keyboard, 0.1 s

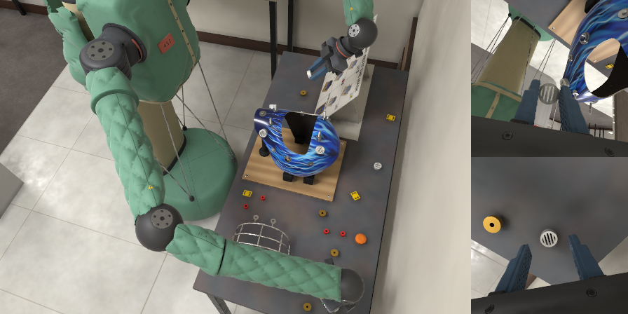R 181 1269 255, -1 100 2, 86 0 51, 50. L 165 999 938, -64 77 2, 9 10 -99, 26. Base. Camera 2044, -8 85 53, 100 10 0

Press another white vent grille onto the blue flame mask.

R> f6 s2 L> d16 f5 s9 i6 q7 x26
